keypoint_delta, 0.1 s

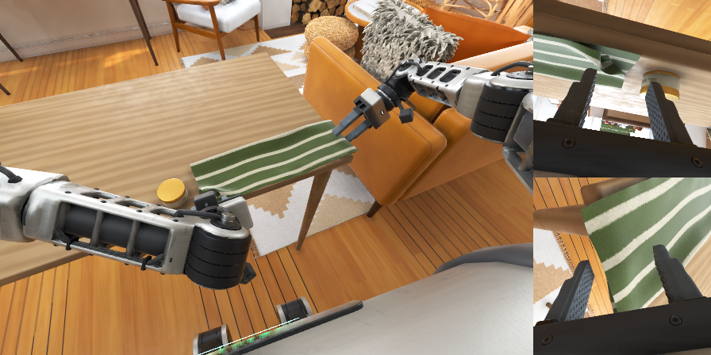R 207 449 462, -69 67 -29, -61 -74 -27, 60. L -109 402 217, -28 71 65, -92 0 -39, 50. Base. Head -17 54. Camera 459, 0 81 58, 100 0 0

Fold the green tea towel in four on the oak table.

R497505498 B500500500
